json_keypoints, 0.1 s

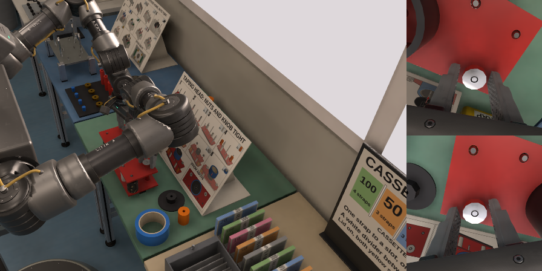R 457 -23 103, 0 0 -100, -50 87 0, 36. L 455 167 102, 0 0 -100, -23 97 0, 36. Camera 105 -903 1064, 40 63 -66, 87 -49 6
{"right": {"points": [457.0, -23.1, 222.9, 471.3, -47.4, 102.9, 443.3, 1.5, 102.8]}, "left": {"points": [454.9, 166.9, 222.4, 448.5, 194.1, 102.4, 461.4, 139.8, 102.4]}}

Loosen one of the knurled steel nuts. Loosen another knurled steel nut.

{"right": {"points": [457.3, -23.1, 222.7, 466.2, -28.2, 102.7, 448.9, -17.5, 102.7]}, "left": {"points": [455.1, 167.0, 222.2, 448.4, 174.5, 102.2, 461.8, 159.6, 102.2]}}
